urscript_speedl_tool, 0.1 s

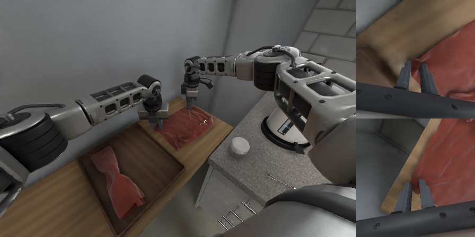R 55 431 528, -3 100 1, 1 1 -100, 17. L -91 430 382, 0 100 7, 100 0 1, 19. Base. Head -22 45. Camera 444, 0 71 71, 100 0 0

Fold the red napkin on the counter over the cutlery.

speedl(in_tool([-0.002, 0.010, -0.005, 0.00, 0.00, 0.00]), a=5) # right
rq_move(220) # right
speedl(in_tool([-0.002, 0.011, 0.000, 0.00, 0.00, 0.00]), a=5) # left
rq_move(218) # left
set_base([0.000, 0.000, 0.00])
set_head([0.00, 0.00])
